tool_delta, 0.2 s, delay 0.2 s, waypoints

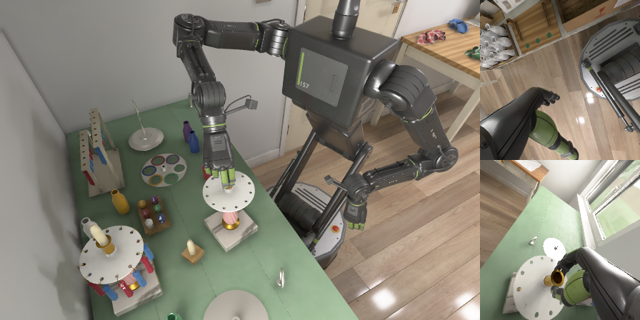R -44 602 505, 0 100 1, 19 1 -98, 24, tips 14 27 124, 23 67 125, 6 64 125, -10 41 57, -22 41 51. L 438 932 616, 60 62 50, 31 -76 58, 96, tips 15 12 123, 21 -106 124, 4 -106 125, -13 -107 122, -28 -104 102. Base. Camera 1630, -1 73 69, 100 1 0

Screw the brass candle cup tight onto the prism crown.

R501499501500500576486t503508498i499495499m500496498r500501499l500500500 L499500500500500500500 B500500500
